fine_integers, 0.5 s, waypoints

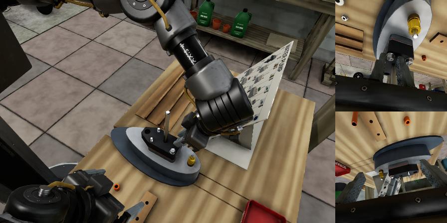R 469 -9 992, 17 56 -81, -96 29 0, 110. L 553 198 945, -47 3 -88, -6 -100 0, 22. Base. Camera 602 -128 1468, -18 61 -77, 94 34 5
46885,-874,99204,-15398,20832,5036,10993,55309,19753,94537,-30360,940,7543,2208,0,0,0

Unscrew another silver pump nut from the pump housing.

46865,-836,99215,-15399,20831,5033,10993,55164,19806,94578,-27374,9573,6839,2208,1,0,-3
